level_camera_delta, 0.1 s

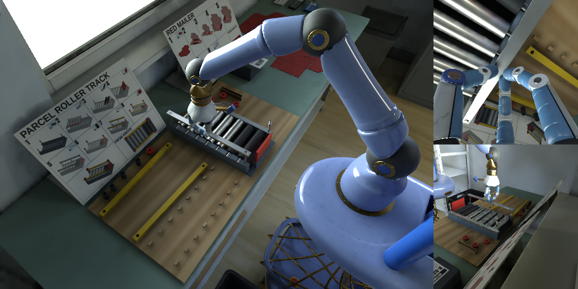R -42 771 648, 2 100 0, -56 1 -83, 4, tips 0 -21 144, 5 1 145, -4 1 145. Base. Camera 900, 0 79 61, 100 0 0

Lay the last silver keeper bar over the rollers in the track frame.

R501507500500500500519t500520490i470484473m530484473 B500500500
